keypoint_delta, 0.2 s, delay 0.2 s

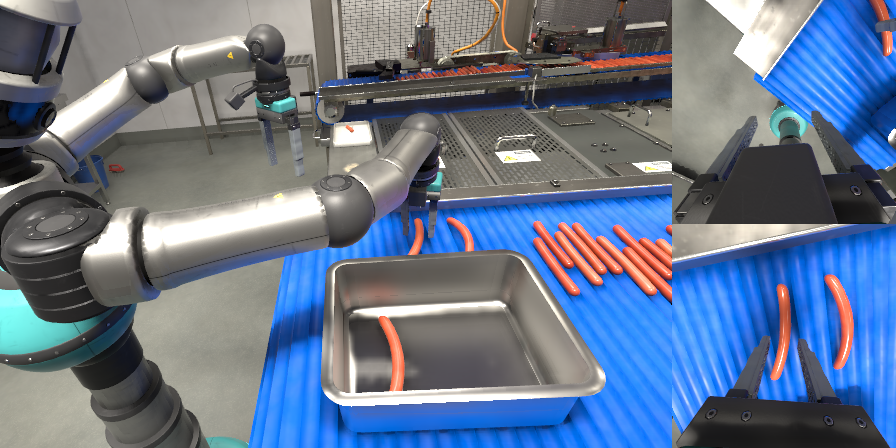R 134 466 678, 5 99 16, 96 0 -28, 40. L -133 325 749, 0 100 0, 70 0 -71, 80. Camera 510, -5 54 84, 100 8 0

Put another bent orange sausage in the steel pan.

R500522504501500500501500500 L500500500
